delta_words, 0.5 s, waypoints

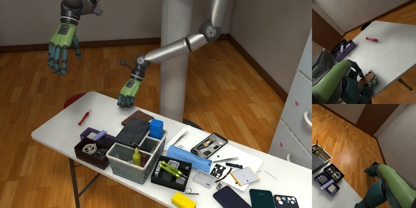R -297 474 891, 0 100 0, -29 0 -96, 96, tips 15 -12 123, 21 106 124, 4 106 125, -13 107 122, -28 104 102. L -131 797 1079, -2 100 -3, 56 4 83, 17, tips 17 -25 107, 17 -68 108, 6 -45 62, -10 -42 56, -22 -42 51. Camera 811, 1 59 81, 100 -1 0

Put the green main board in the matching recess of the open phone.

R right 0 L right 2 up 10 near 1 tipaway 0 close 16t500498499i501506498m500501501r500499499l500500500
